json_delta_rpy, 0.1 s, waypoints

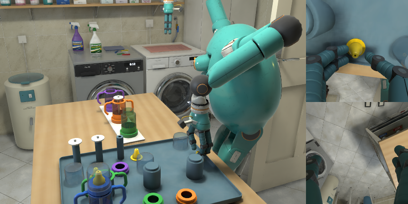R 336 -284 338, 0 0 -100, 0 100 0, 126, tips 0 -75 146, 12 74 147, -12 74 147. L 208 557 47, -1 0 -100, 50 -87 -1, 28, tips 0 23 145, 12 -22 146, -12 -23 146. Base. Camera 300 1451 580, 7 -93 -37, -100 -7 0

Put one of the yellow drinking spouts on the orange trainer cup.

{"right": {"position": {"x": -0.4, "y": -0.4, "z": 0.5}}, "left": {"position": {"x": 0.3, "y": -0.1, "z": -7.0}, "rotation": {"roll": 0.2, "pitch": 0.1, "yaw": -0.4}, "grip": 0.15, "thumb": {"thumb_x": 0.0, "thumb_y": -6.7, "thumb_z": -1.3}, "index": {"index_x": 0.0, "index_y": 5.3, "index_z": -1.4}, "middle": {"middle_x": 0.0, "middle_y": 5.9, "middle_z": -1.4}}, "base": {"forward": -0.1, "left": -0.2, "turn_left": 0.0}}
